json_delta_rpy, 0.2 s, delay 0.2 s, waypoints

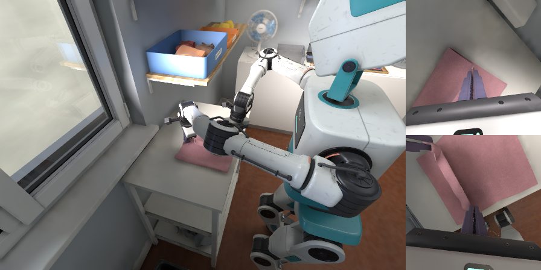R 390 -112 847, 15 16 -97, -64 -73 -22, 3. L 604 -100 844, 21 -25 -95, 64 -70 32, 5. Base. Camera 254 578 1545, 27 -70 -66, -94 -34 -2

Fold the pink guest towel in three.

{"right": {"position": {"x": -3.8, "y": -11.1, "z": -32.5}, "rotation": {"roll": 0.0, "pitch": 1.2, "yaw": -3.1}, "grip": 0.01}, "left": {"position": {"x": 2.4, "y": -12.8, "z": -32.0}, "rotation": {"roll": -0.8, "pitch": 0.3, "yaw": 3.5}, "grip": 0.03}}
